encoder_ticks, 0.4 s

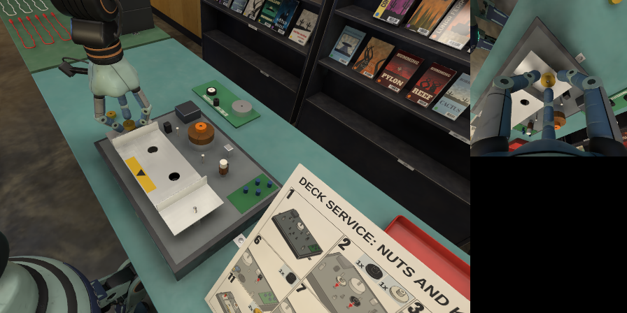R joints -32 -3 125 -8 49 28, 279 177 914, 0 0 -100, 99 17 0, 31, tips 0 -24 147, 21 12 146, -20 12 147. Torso joints 155. Base. Camera 138 -286 1295, 49 45 -75, 72 -69 6
1679,2014,3475,1955,2600,2361,31,0,-24,147,21,12,146,-20,12,147,155,0,0,2048

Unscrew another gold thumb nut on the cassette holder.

1680,2017,3477,1955,2594,2359,23,0,-19,147,18,10,147,-15,9,147,155,0,0,2048
